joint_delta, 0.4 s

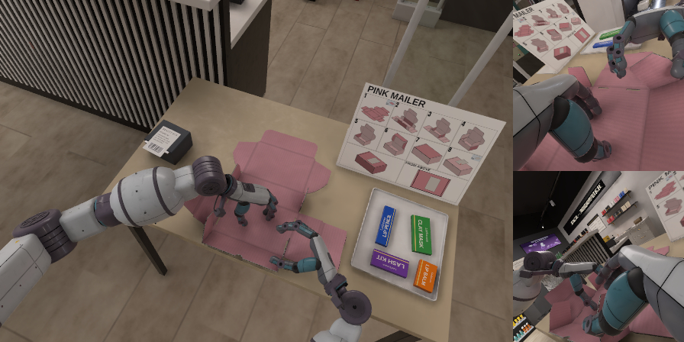R joints 31 17 7 100 95 -66 0, 664 -159 85, -9 96 -26, 95 16 27, 67, tips 24 12 153, 30 99 155, 6 99 154. L joints 72 26 -55 93 60 -64 6, 738 -54 24, -11 -13 -99, -67 74 -2, 55, tips 22 -20 153, 30 -96 154, 6 -95 153. Torso joints 477. Base. Camera 290 -219 993, 52 20 -83, 40 -92 3

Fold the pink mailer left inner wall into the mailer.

R542484496455486532503490t495511499i500501500m500500500 L498496497487506499495503t500500500i500500500m500498503 T499 B500500500
